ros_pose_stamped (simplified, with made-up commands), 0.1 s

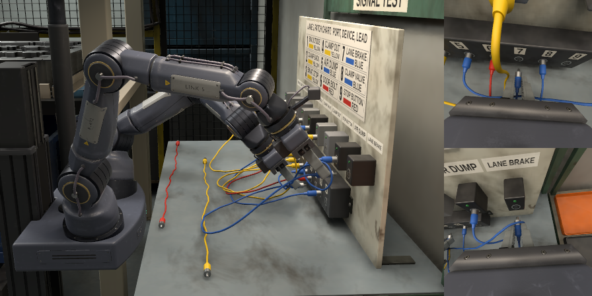R 607 -419 194, 64 1 -77, 1 -100 0, 13. L 605 -136 64, 64 1 -77, 1 -100 0, 13. Base. Camera 361 -1406 532, 4 96 -28, 100 -4 0
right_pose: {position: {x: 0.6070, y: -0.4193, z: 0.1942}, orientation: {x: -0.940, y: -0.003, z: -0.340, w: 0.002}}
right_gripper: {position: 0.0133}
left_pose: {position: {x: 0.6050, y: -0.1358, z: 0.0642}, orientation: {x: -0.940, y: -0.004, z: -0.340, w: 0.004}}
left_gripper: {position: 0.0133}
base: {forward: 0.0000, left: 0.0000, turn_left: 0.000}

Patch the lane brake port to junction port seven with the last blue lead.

right_pose: {position: {x: 0.6064, y: -0.4189, z: 0.1939}, orientation: {x: -0.940, y: -0.003, z: -0.340, w: 0.002}}
right_gripper: {position: 0.0004}
left_pose: {position: {x: 0.6055, y: -0.1346, z: 0.0642}, orientation: {x: -0.940, y: -0.005, z: -0.340, w: 0.004}}
left_gripper: {position: 0.0005}
base: {forward: -0.0001, left: 0.0000, turn_left: 0.000}
